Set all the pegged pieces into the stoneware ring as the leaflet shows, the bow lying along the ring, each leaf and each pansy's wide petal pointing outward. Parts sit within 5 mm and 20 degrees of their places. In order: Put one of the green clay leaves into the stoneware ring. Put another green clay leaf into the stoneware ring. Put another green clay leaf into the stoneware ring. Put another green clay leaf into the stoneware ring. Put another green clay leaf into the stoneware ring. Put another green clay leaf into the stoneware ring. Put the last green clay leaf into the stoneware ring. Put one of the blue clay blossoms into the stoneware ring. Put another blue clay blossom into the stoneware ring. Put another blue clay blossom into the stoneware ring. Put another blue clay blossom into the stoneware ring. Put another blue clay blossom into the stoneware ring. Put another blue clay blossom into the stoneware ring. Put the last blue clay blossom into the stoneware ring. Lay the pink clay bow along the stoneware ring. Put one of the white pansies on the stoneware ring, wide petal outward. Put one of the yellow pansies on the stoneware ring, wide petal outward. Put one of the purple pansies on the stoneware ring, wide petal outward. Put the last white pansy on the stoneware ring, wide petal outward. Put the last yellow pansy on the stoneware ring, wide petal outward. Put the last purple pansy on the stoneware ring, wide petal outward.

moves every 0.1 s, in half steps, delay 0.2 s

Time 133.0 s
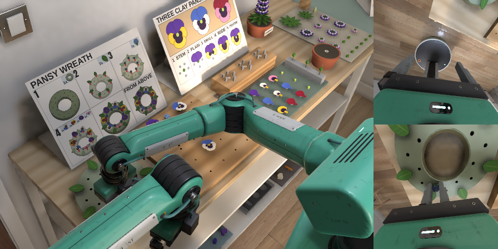C546 R465743409500600500565500576018e545694455 L503696357500600499552501585110e438657295

R502508499
R502506499
hold
hold
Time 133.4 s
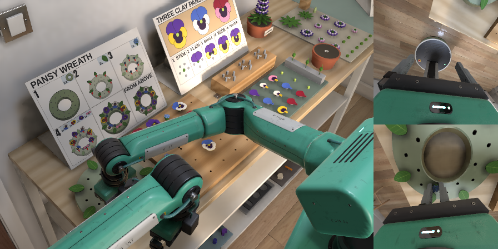C546 R465745409500600500565500576018e545694455 L503696357500600499552501585110e438657295

R502502499500500500514
R502502499500500500511
hold
hold
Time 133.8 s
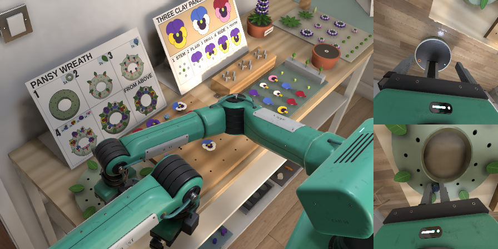C546 R465745409500600500565500576028e545694455 L503696357500600499552501585110e438657295

R502492499
R502476499
R505462501
R518458510
R536466525500500500504
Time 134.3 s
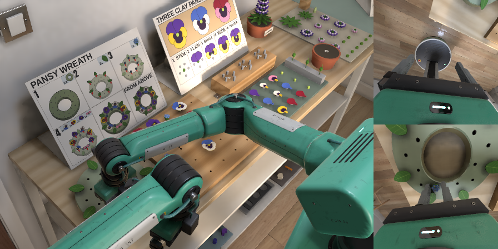C546 R465744409500600500565500576029e545694455 L503696357500600499552501585110e438657295

R559478544
R578490558
R592496570
R603500578499502498500
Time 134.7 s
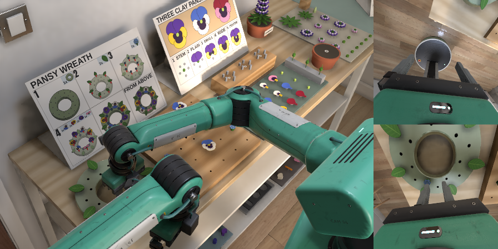C546 R472737415499600500565500576033e552691461 L503696357500600499552500585110e438657295

R604502579
R600504575
R589506565
R572506552
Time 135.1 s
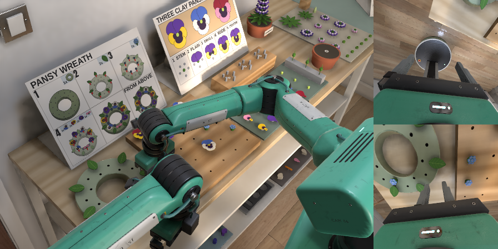C546 R492737431499600500566501575033e575689471 L504696357500600499552501585110e438657294

R550506535
R529506520
R512502509
hold
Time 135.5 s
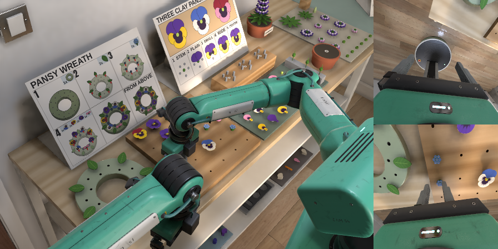C546 R507738442500600500566500575033e594686475 L504696357500600499552501585110e438657294

R501498497
hold
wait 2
R500498496
hold
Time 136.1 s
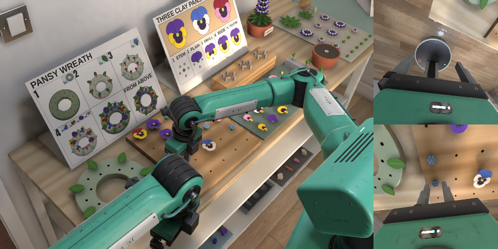C546 R509739444500600500566500575033e596686475 L504696357500600499552501585110e438657295

hold
hold
R501508497
R501518497
R501524497
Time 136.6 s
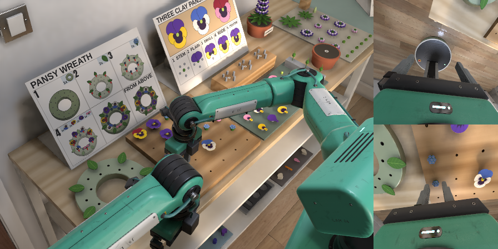C546 R509739443500600500566500575033e596686475 L504696357500600499552501585110e438657295

R501524497
R501520497
R501512497501502502468
hold
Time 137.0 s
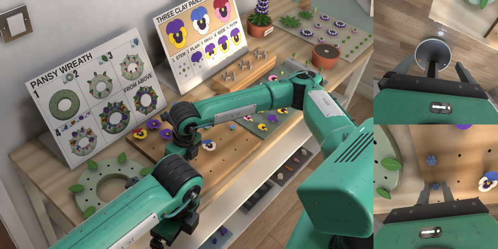C546 R509745443500600500566500575033e596688475 L504696357500600499552501585110e438657295

hold
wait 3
R502488499
R502474499
R501458497
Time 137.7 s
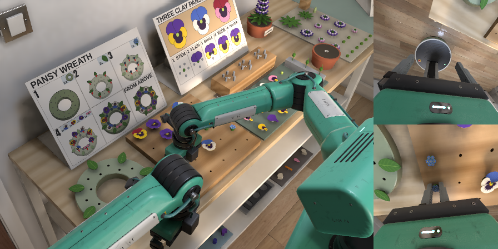C546 R509746443500600500566500575017e596688475 L504696357500600499552501585110e438657295

R498452497
R488452491502504499500
R472460482501512497500
R446470469500522500500
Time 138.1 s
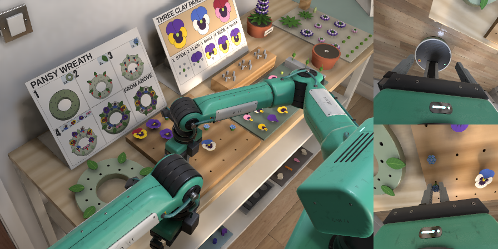C546 R509739443499600500567500575017e596686475 L504696357500600499552501585110e438657294

R425480457500532500500
R408490448500540500500
R395494442500546500500
R391498440501548502500
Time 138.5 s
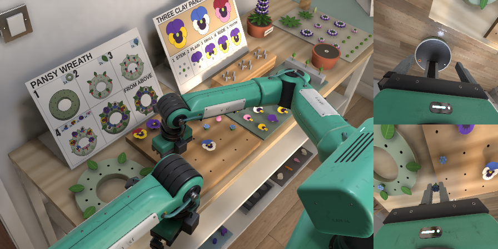C546 R498733438500600500577500564017e583686474 L504696357500600499552501585110e438657294

R390498438501548502500
R393498439501546502500
R394498441501546502500
R403502449501542502500
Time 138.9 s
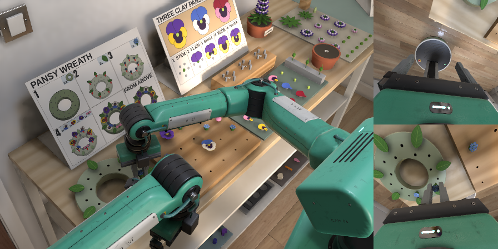C546 R476732426501600500594499534017e558689465 L503696357500600499552501585110e438657295

R420506457499534503500
R444516469499526503500
R464526480501516502500
R483528492501508502500
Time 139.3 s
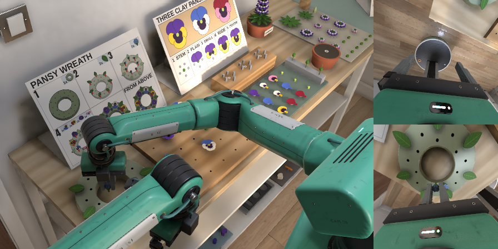C546 R455733415501600500600499505017e539690452 L503696357500600499552501585110e438657295

R493524497501504502500
R500512500
hold
R502498499
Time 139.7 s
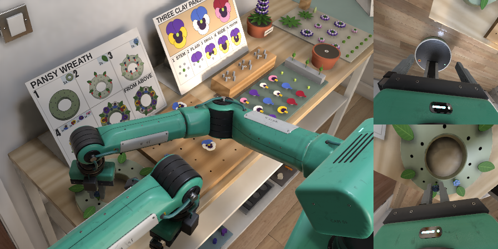C546 R450739412500600500600500497017e535692448 L503696357500600499552501585110e438656295

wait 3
R503498501
hold
R501498502
hold
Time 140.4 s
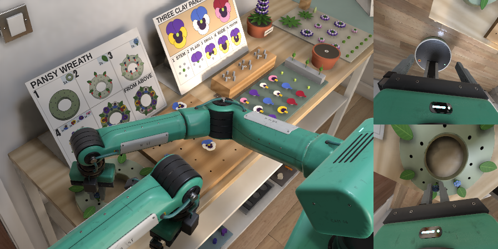C546 R450739412500600500600500496017e535692448 L503696357500600499552501585110e438657295

hold
hold
R502498496
R502500492
R503502489
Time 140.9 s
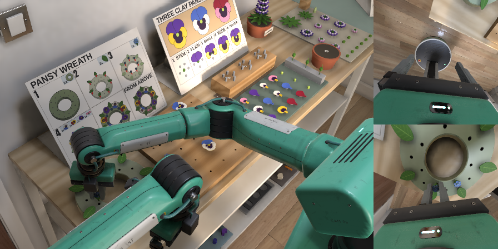C546 R450739412500600500600500496017e535692448 L503696357500600499552501585110e438657295

R504506491
R502508496
R502510499
R502510499
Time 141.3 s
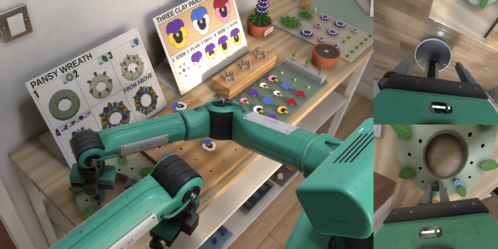C546 R450740411500600500600500496017e535692447 L503696357500600499552501585110e438657295

R502510499
R502510499
R502510499
R502510499
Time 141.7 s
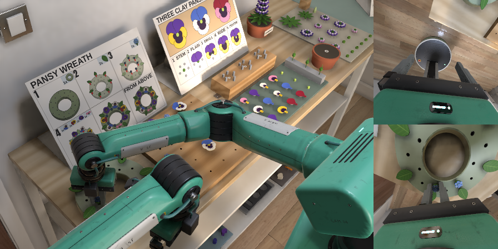C546 R450743411500600500600500496017e535693447 L503696357500600499552501585110e438657295

R502508499
R502504499
hold
hold
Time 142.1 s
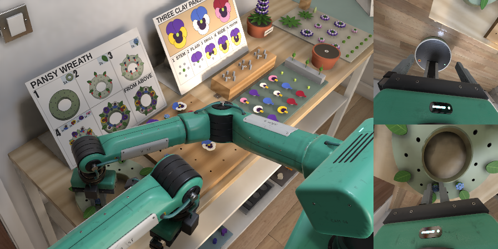C546 R450745411500600500600500496017e535694447 L503696357500600499552501585110e438657295

R502500499500500500515
R502500499500500500511
hold
hold
R502492499
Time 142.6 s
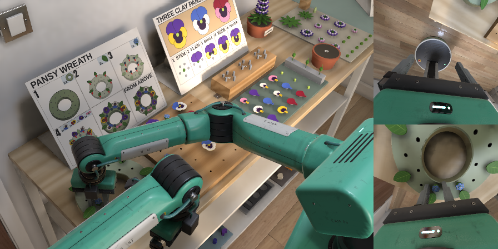C546 R450745411500600500600500496028e535695447 L503696357500600499552501585110e438657295

R502478499
R505464501
R515460510
R528466523500502500504
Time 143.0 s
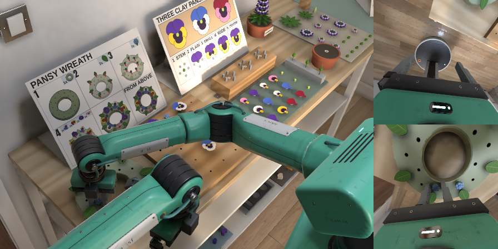C546 R450744411500600500600500496028e535694447 L503696357500600499552501585110e438657295

R546476540500506500500e541502533
R563486558500506500500
R578496570500508500500
R587498578500508500500
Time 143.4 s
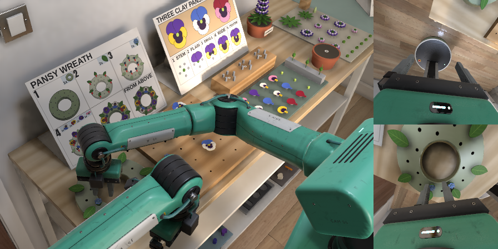C546 R455737416500600501600500494032e540692452 L503696357500600499552500585110e438656295

R589498581499508498500
R589498581499508498500
R591502580500510500500
R587504578500510500500
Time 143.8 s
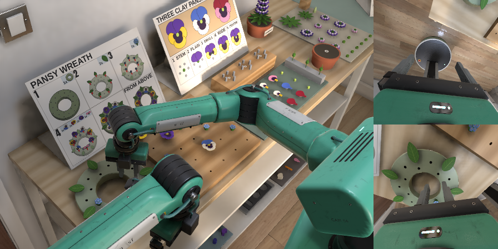C546 R472736432500600501599500489032e559692464 L504696357500600499552501585110e438656295

R578506570499508498500
R565508557499506498500
R546508540500504500500
R528506523
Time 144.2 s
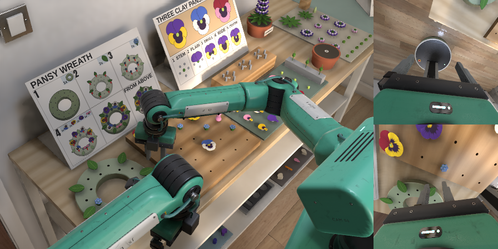C546 R490737448500600500598500483032e580690472 L504696357500600499552501585110e438656294

R512502509502502499500
R505498501
hold
hold
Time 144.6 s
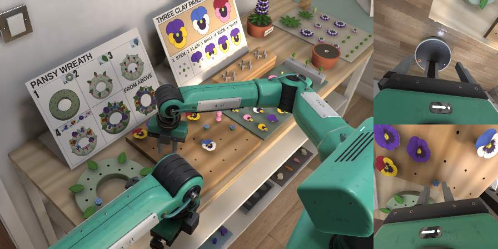C546 R497739454500600500598500480032e588689474 L504696357500600499552501585110e438656294

hold
hold
R498498497
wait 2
R501498497
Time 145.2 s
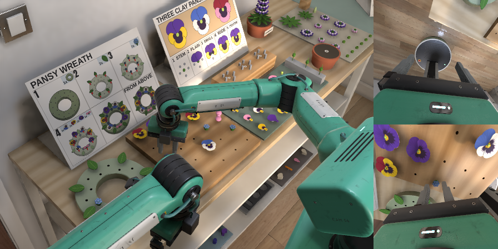C546 R497739454500600500598500480032e588689474 L504696357500600499552501585110e438656295

R502508496
R502518496
R502524496
R501526497
R501520497
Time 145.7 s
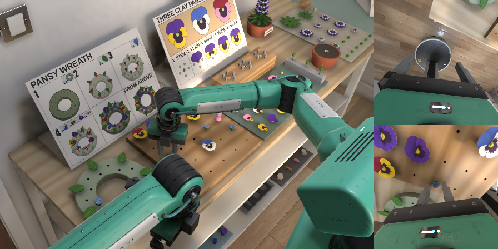C546 R497742454500600500598500480032e588690473 L504696357500600499552501585110e438656295

R501512497500500500468
R501504497
hold
hold
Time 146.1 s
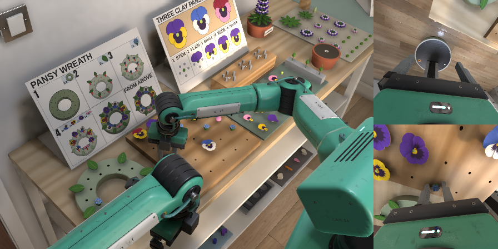C546 R497746454500600500598500480020e588692473 L504696357500600499552501585110e438656295

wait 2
R501488497
R501474497
R501458497
R498450497
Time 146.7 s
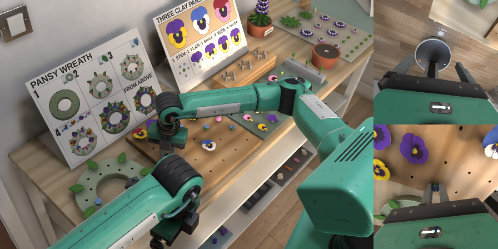C546 R497745454500600500598500480018e588692473 L504696357500600499552501585110e438656295

R489452490500504500500
R473458483500510500500
R453470473500518500500
R434482461500526500500
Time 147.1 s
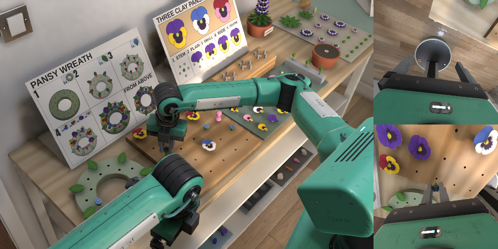C546 R496735453500600500598500478018e586689474 L504696357500600499552501585110e438656295

R415490449500534500500
R405496443500538500500
R401496441501538502500
R401498441501540502500
